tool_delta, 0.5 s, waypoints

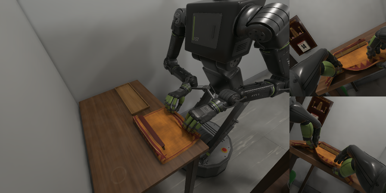R 83 524 537, -42 72 -55, -62 -67 -41, 15, tips 15 27 124, 21 56 125, 4 58 125, -13 58 121, -28 61 109. L 121 511 421, -55 83 -6, 74 52 42, 0, tips 15 -38 125, 23 -48 125, 4 -47 126, -13 -47 121, -28 -49 109. Base. Camera 549, -8 60 80, 99 14 0

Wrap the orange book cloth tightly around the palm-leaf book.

R500499500500500500491t500500500i500491499m500490500r500491500l500492500 L500500500t502481493i497509496m500505497r500499500l500499500
